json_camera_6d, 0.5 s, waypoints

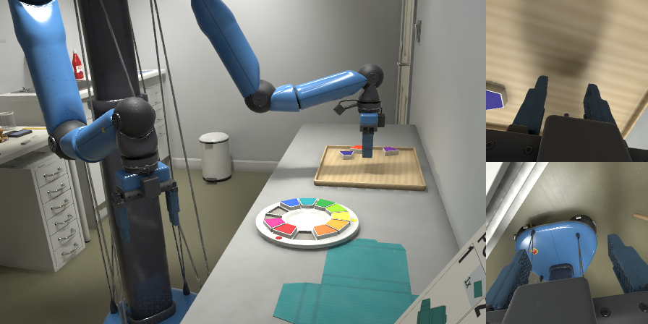R -187 129 855, 6 94 32, -83 23 -51, 94. L 377 -33 1290, 5 95 32, -25 32 -91, 45. Camera 474, -6 -94 -32
{"right": {"position": [-0.187, 0.129, 0.855], "rotation": [0.553, 0.237, -0.798, -0.831, 0.229, -0.508], "gripper": 0.094}, "left": {"position": [0.377, -0.033, 1.290], "rotation": [0.967, 0.030, -0.254, -0.250, 0.320, -0.914], "gripper": 0.045}}

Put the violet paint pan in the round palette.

{"right": {"position": [-0.187, 0.129, 0.855], "rotation": [0.553, 0.237, -0.799, -0.831, 0.228, -0.508], "gripper": 0.094}, "left": {"position": [0.491, -0.078, 1.415], "rotation": [0.991, -0.098, 0.092, 0.118, 0.317, -0.941], "gripper": 0.045}}
